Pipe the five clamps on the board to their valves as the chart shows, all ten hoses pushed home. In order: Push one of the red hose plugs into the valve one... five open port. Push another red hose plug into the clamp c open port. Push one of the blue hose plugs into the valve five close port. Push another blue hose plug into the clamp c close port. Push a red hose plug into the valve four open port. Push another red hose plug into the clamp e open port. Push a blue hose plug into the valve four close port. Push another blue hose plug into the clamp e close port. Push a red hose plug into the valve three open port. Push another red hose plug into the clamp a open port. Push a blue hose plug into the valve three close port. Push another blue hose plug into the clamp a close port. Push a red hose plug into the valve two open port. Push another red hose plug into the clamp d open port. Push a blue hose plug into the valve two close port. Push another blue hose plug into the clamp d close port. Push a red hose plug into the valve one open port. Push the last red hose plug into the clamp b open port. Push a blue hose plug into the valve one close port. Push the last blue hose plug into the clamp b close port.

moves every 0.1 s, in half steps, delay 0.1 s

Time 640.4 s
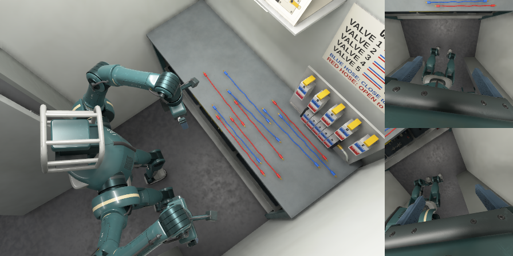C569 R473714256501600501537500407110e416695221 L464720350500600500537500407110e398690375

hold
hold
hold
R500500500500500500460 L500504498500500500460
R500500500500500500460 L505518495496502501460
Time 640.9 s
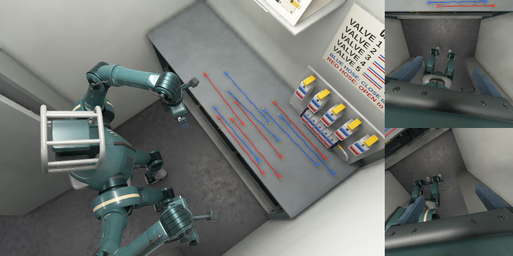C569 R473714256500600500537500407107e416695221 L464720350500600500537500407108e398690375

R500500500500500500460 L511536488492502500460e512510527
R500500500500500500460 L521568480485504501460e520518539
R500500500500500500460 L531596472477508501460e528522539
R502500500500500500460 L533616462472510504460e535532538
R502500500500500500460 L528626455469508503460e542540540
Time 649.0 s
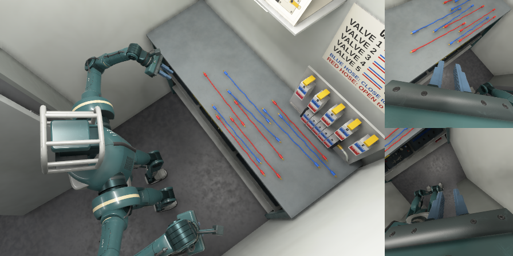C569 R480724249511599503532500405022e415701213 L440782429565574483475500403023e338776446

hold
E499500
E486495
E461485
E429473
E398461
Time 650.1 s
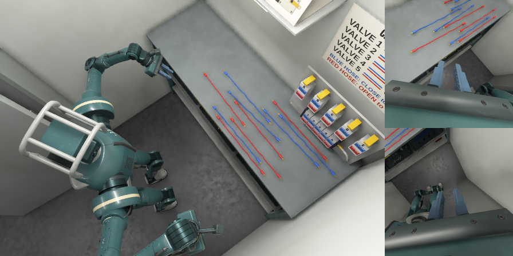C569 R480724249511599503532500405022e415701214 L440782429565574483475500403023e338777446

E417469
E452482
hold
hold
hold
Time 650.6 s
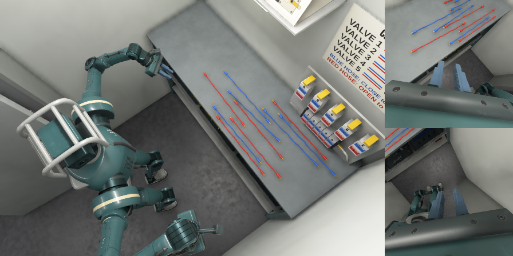C569 R480724249511599503532500405022e415701214 L440782429565574483475500403023e338777446

hold
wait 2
B501500500
B508502499
B521505499
L503502502 B536509500
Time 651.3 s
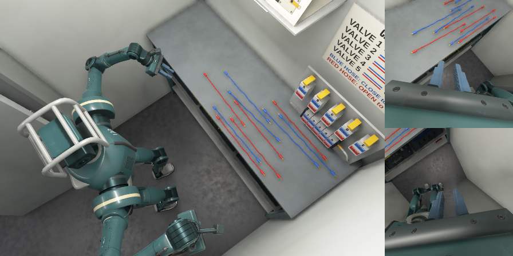C569 R483724250511599504532500405022e418701216 L443782431565574483475500403023e342777448

B547512500
B554513500
B556513500
B555513500
B549512499
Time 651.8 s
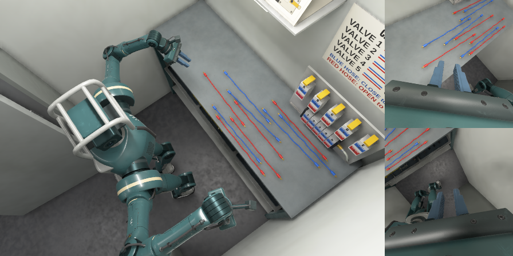C569 R508724268511599503532500405022e442701233 L468782449565574483475500403023e366776465

B540510499
B528507500
B514504500
hold
hold
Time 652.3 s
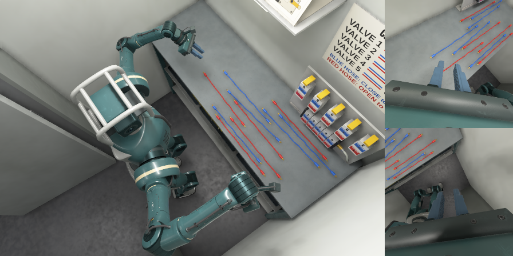C569 R519724276511599503532499405022e453701241 L479783457565574483475500403023e377776473

hold
hold
hold
hold
hold
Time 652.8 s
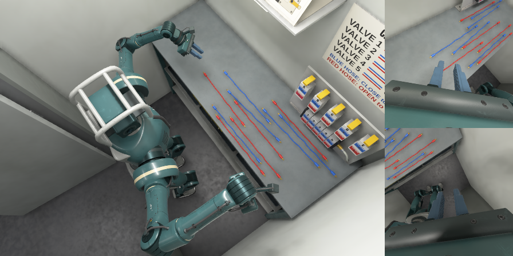C569 R519724276511599503532500405022e453701241 L479782456565574483475500403023e377776473

R502502501
R508506503501500498500
R519512508503498492500
R528520515504496488500e502504497
R539528521506496485500e504502498
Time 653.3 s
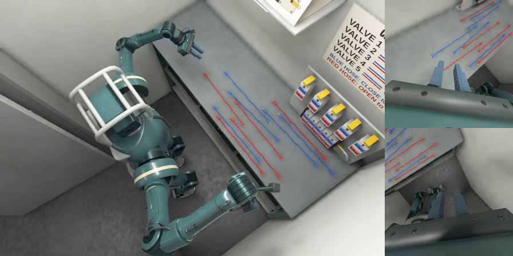C569 R522727278516599505533500406022e454702240 L479782456565574483475500403023e377776473

R549534528507494480500e505506496
R554540534509492477500e507510493
R557544541511490474500e509514491
R557544548514488470500e510514490
R554544556516486470500e510514490
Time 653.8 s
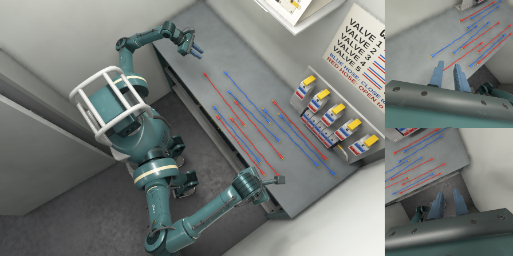C569 R537738288536592516541500409022e456704239 L479782456565574483475500403023e377776473

R550540560518484468500e510516490
R542538565520482468500e510518490
R532534569522480469500e510518490
R522526572524480470500e511518488
R512520570524480473500e510518490
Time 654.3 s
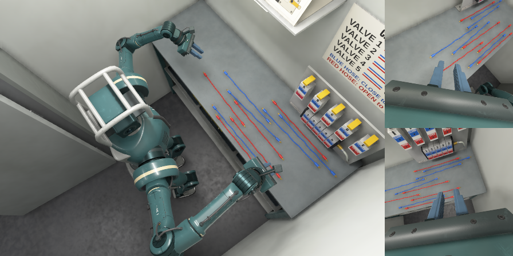C569 R547748306555573540556503417022e459708236 L479782456565574483475500403023e377776473

R502516566525482476500e507516490
R496510561523482477500e507516490
R489506553522484479500e506514492
R485502546522486483500e505512493
R486500537518488488500e505510493
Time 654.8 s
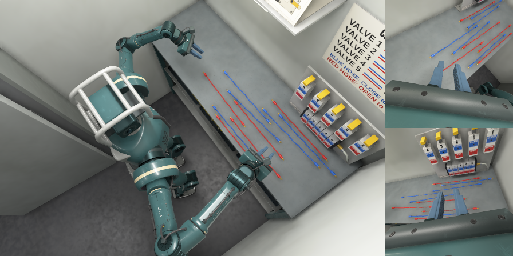C569 R546751322559551563569507428022e461712235 L479782456565574483475500403023e377776473

R489500526511492491500e505510496
R491500516506494495500e502508497
R494500508504498498500e501504498
R499498502503500500500e501502498
R500500500
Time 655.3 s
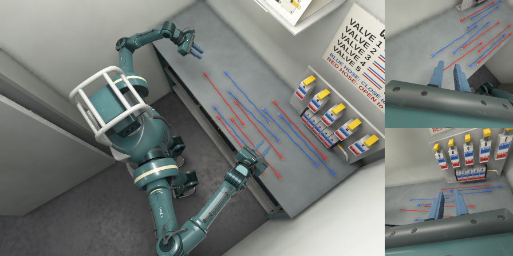C569 R544750326559544568573509432022e462713234 L479782456565574483475500403023e377776473

hold
hold
hold
R501500496
R502500487503504502500
R502500477508506503500e490522483
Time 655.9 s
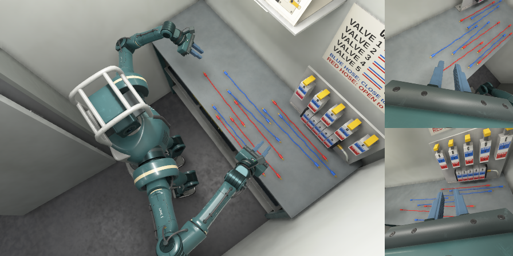C569 R544751325559543568572510431022e461714233 L479782456565574483475500403023e377776473

R500502473509508504500e488538472
R501504471510508507500e489546470
R501508471511508508500e491550471
R497512476516508509500e494560471
R496516485517508510500e498566472
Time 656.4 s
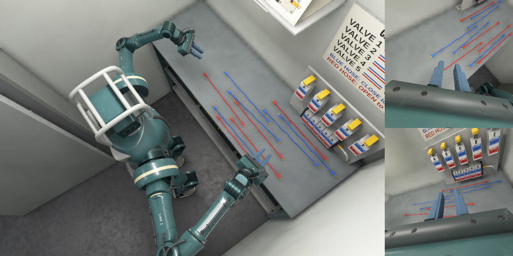C569 R544752317561539568566523428022e459727225 L479782456565574483475500403023e377776473

R496518495516506512500e508572479
R494520508516502512500e517574487
R491520523516498512500e523576492
R489516539515496510500e534572500
R487514552513494509500e544566507
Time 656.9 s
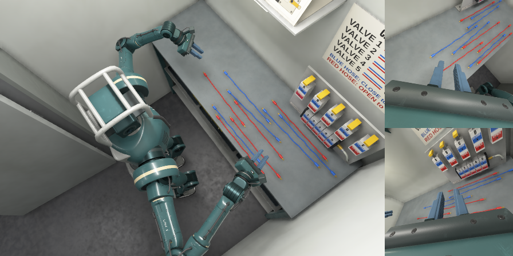C569 R542757321558535574561541432022e464748222 L479782456565574483475500403023e377776473

R484510560510492507500e547562516
R482504563508490506500e550548523 Le500502500
R480498567505490503500e551534524
R477494567502490501500e552526530
R477494563502490501500e548518532
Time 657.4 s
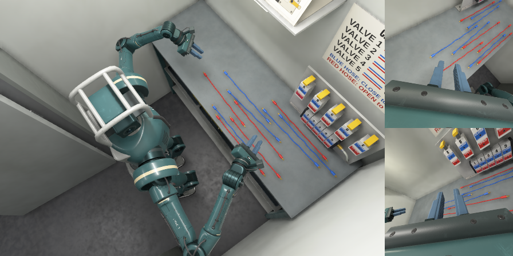C569 R537758338549533580565548441022e478760229 L479782456565574483475500403023e377777473

R480494552500492500500e541508529
R483494542498494499500e533504523
R484494533498494499500e524502517
R489496522e517498514
R495498511
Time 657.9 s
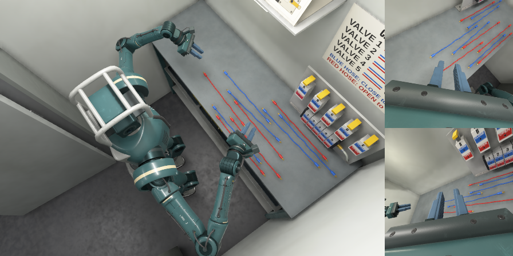C569 R532757349545534583568547444022e486761235 L479782456565574483475500403023e377777473

hold
R500500500
hold
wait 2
R501504508498500499500
R502508521495498497500
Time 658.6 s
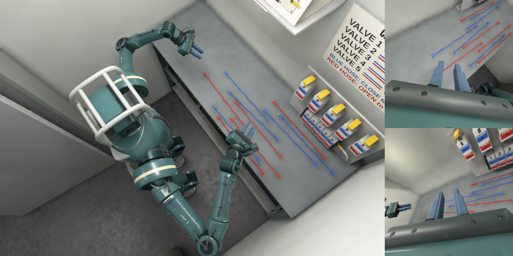C569 R532757350545534583568547444022e487761236 L479782456565574483475500403023e377777473

R504512535489498495500e536504536
R506516551483498493500e550498550
R505514562481498489500e556492562
R502512570479500485500e558488573
R500506572475502480500e558482583
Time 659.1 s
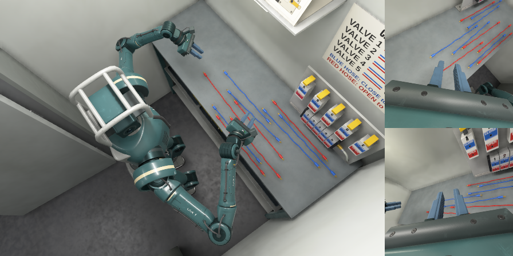C569 R533761365547542578573531439022e500761251 L479782456565574483475500403023e377776473

R498502572475504477500e553472587
R496496564477504477500e543464585
R494490553482504477500e529464573
R495490541488504482500e519472556
R496492527492504487500
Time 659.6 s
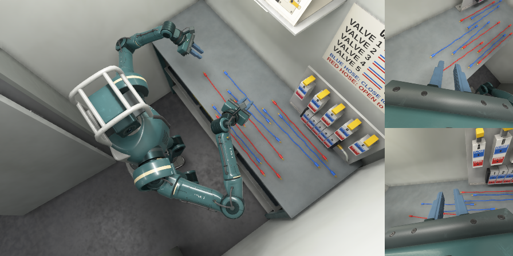C569 R532760381559545567574503433022e510752272 L479782456565574483475500403023e377777473

R499496512496502492500
hold
hold
hold
hold
Re502516501
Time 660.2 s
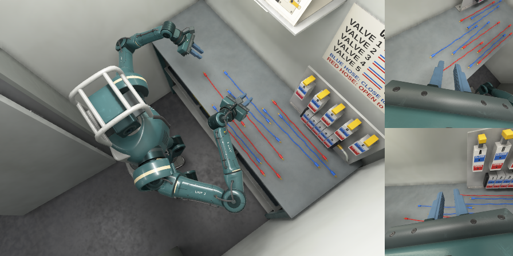C569 R532759382561544566574500432022e511751274 L479782456565574483475500403023e377777473

Re505546513 Le500500500
R499500502e504568525
Re501578530
R500500500e497582532
Re492578539
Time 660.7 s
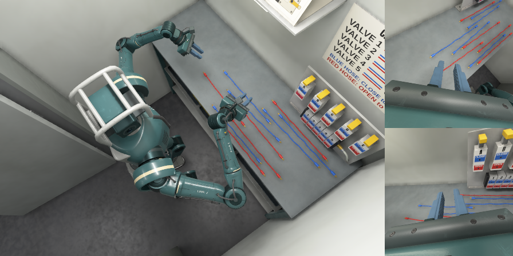C569 R532759382561544566574500433022e511769280 L479782456565574483475500403023e377777473

R500498500e489576543
Re484574550
Re478572555
Re473570559
Re468564566
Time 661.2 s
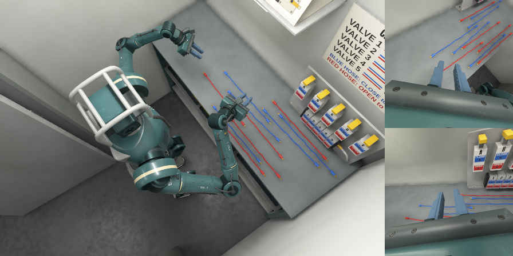C569 R532759382560544566574500433022e506789295 L479782456565574483475500403023e377776473

R500500500502502501500e463560569
Re459554571
Re454546575
Re457534563
R501500498
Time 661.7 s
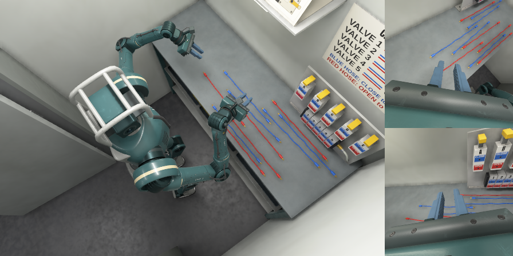C569 R532759383560544566574501433022e494803313 L479782456565574483475500403023e377776473

hold
hold
hold
hold
E508501
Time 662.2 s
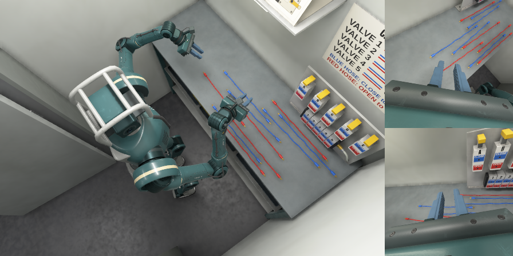C569 R532759382561544566574500432022e494803314 L479782456565574483475500403023e377777473

E529505
E559511
E591517
E619523
E639526
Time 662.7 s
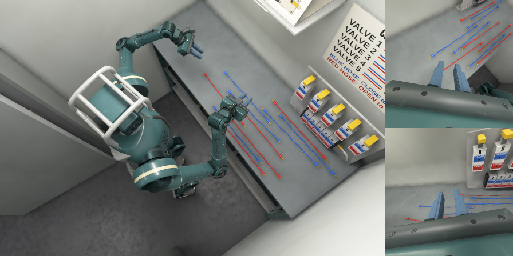C569 R532759382561544566574500432022e494803314 L479782456565574483475500403023e377777473

R501500502 E650528
E649528
E638526
E616522
E587517
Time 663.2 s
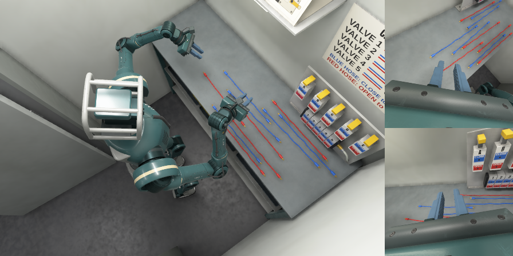C569 R532759382561544566574500432022e494803314 L479782456565574483475500403023e377777473

E553510
hold
hold
hold
hold
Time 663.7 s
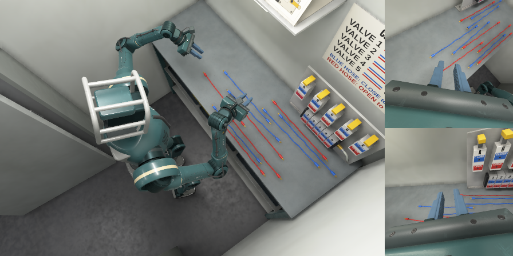C569 R532759382561544566574500432022e494803314 L479782456565574483475500403023e377777473

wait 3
B501497500
B505493500
R501500498 B509487500
B513482499
B517477499
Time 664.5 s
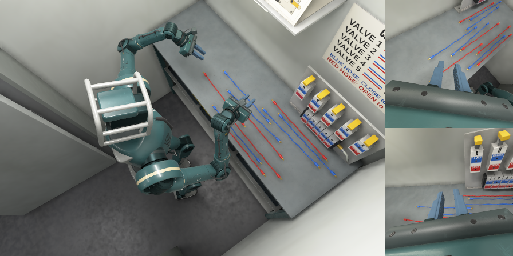C569 R537759379561544566573500432022e499803310 L484782453565574483475500403023e382777470

B520473499
B522470499
B524467499
B525465499
B526465499
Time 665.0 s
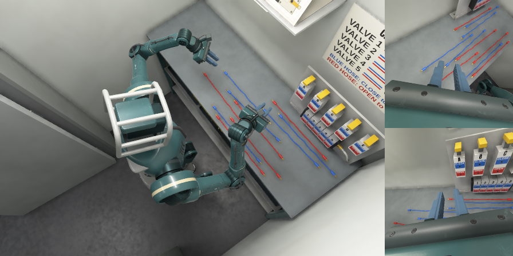C569 R555759367561544566573500432022e517803298 L502782441565574483474500403023e401777458

B526465499
B525466499
B523468499
B522470499
B519474499
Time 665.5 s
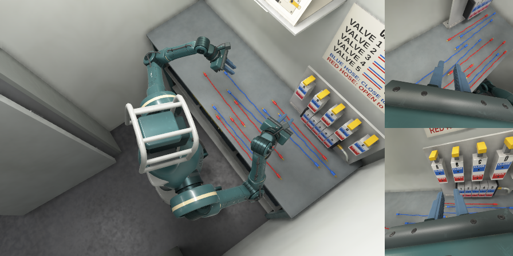C569 R574759354561544566573500432022e536803286 L522782428565574482474500403023e420776446

B516478500
B512483500
B509488500
B505494499
hold
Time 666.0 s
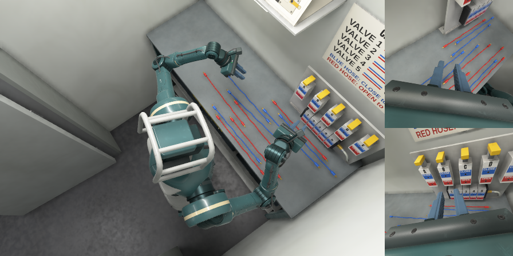C569 R583759348561544566573501432022e545803280 L531782422565574482474500403023e429776440

hold
hold
hold
hold
E503507
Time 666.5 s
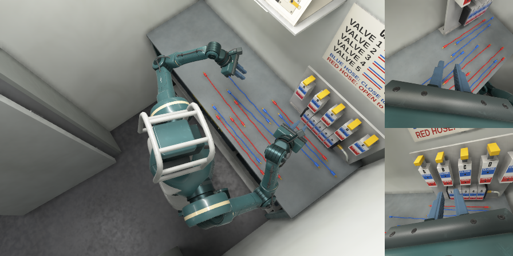C569 R583759348561544566573500432022e545803280 L531782423565574482474500404023e429776441

E514528
E528556
E537573
E535569
E523546
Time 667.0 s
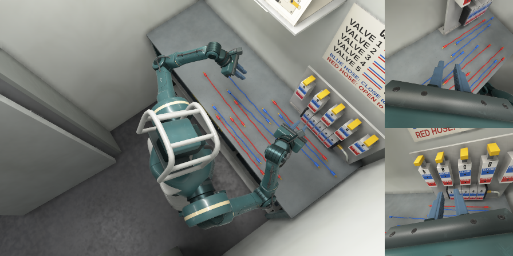C569 R583759348561544566573500432022e545803280 L531782423565574482474500404023e429777441

hold
hold
hold
hold
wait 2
L502508485500504500500
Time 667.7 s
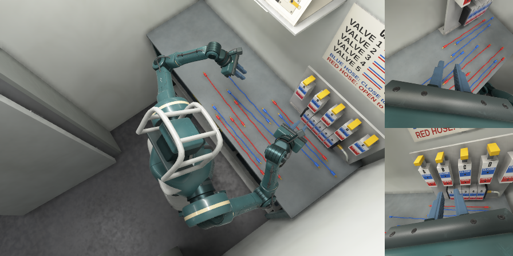C569 R583759348561544566573500432022e545803280 L531782423565574482474500404023e429777441

L506518465502508501500
L512530438502514501500
L516542415502518504500
L518552395502522504500
L520556385502526504500e571564481
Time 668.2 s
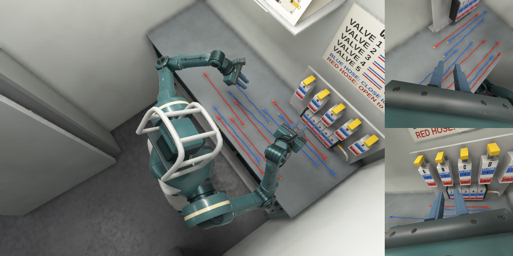C569 R583759348561544565573500431022e545803280 L534790407561576476462501407023e438782440

L520558380502528504500
L520558380502528504500
L520560380502526504500
L520560380502526504500
L521558383502526504500
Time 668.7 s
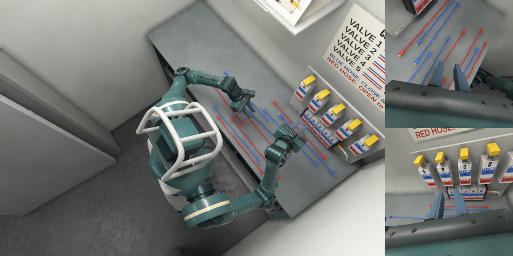C569 R583759348561544565573500431022e544803280 L540807374550579464440501420023e460799430

L521558383502526504500
L521558383502524504500
L521560383501520503500
L521562383502516501500
L520562385502514501500
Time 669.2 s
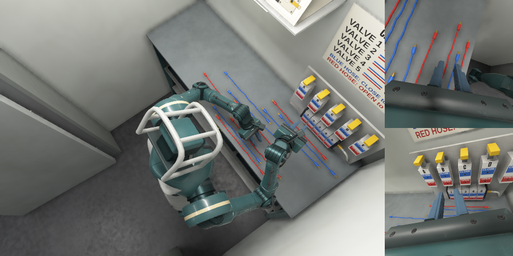C569 R583759348561544565573500431022e544803280 L547824341538581455424500435023e479810411

L518556395501510503500
L518550409499508502500
L513538434500506500500
L508524461
L505512482
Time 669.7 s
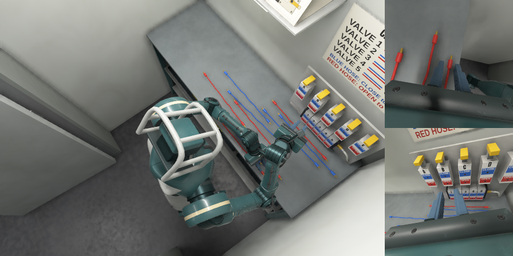C569 R583759348561544565573500431022e544803280 L551837316533582453418501443023e487815395

hold
hold
L499500502
hold
hold
L496516502
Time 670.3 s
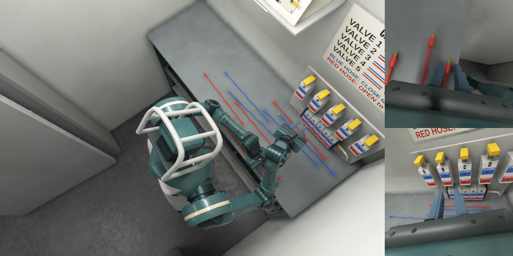C569 R583759348561544566573500432022e544803280 L552838315533582453418500442023e487815395

L495530504499500502500
L496532502
L499528502
L499524502
L500518500
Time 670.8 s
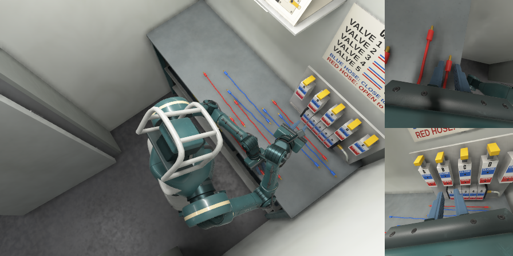C569 R583759348561544566573500432022e544803280 L551846316533582453418499442023e483817395

L502512501
hold
hold
L502506501500500500478
hold
hold
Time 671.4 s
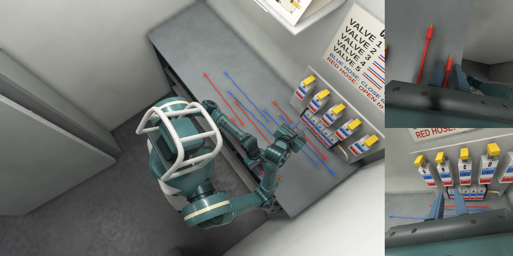C569 R583759348561544566573500432022e544803280 L551846316534581453418500443014e483817396

hold
hold
hold
R495504501500496500500 L498496496
R489508503497490501500 L499486497499498502500
R479516504497482501500 L510472503495494501500
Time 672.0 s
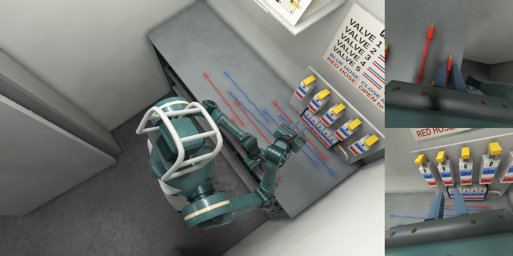C569 R582760348559545567575500434022e544803279 L551845316533582453419499442011e483817395

R471522506497474501500 L519466511486488504500
R466526508495470501500 L530468517476480505500
R463528509495468501500 L540474523469472505500
R459530511495466501500 L547478527467468506500
R460530509495464501500 L549482528464466507500
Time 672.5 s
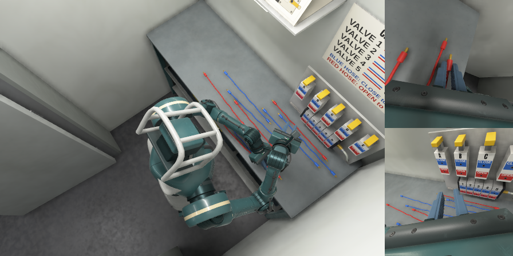C569 R572767351537548579591498458022e541808275 L560837321541571443433481429011e481818396

R460530509495464501500 L550482529462464506500
R458530508495466501500 L550482529462464506500
R458530508495466501500 L549482528462464506500
R460530509495464501500 L549482528464464507500
R460530509493464500500e493508500 L551482527464464507500
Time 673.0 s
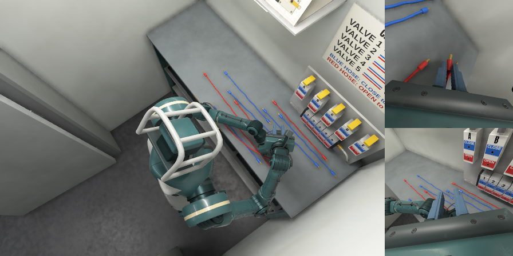C569 R561775353509553585600498491022e539811271 L573832329558552437461450422011e475822393

R458532508493466500500 L550484529462464506500
R458530508495466501500 L549484528462464506500
R461528508495466501500 L549484528464464507500
R464526507495468501500 L550484529464464507500
R468524507495472501500 L549484528462464506500
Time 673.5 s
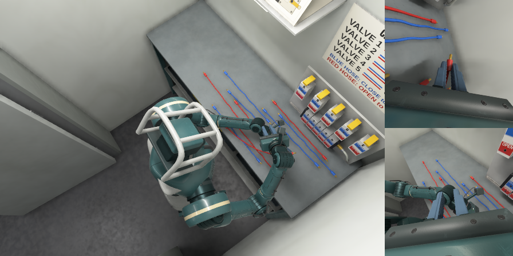C569 R550783355482557580597499523022e538812272 L587828337576535445490423437011e474825383

R476518505497480501500 L550484526462464506500
R485510503497486501500 L553488524464466507500
R493506500 L564496516469470505500
R497502501 L575502506472472505500
L579508495476478505500e557472466
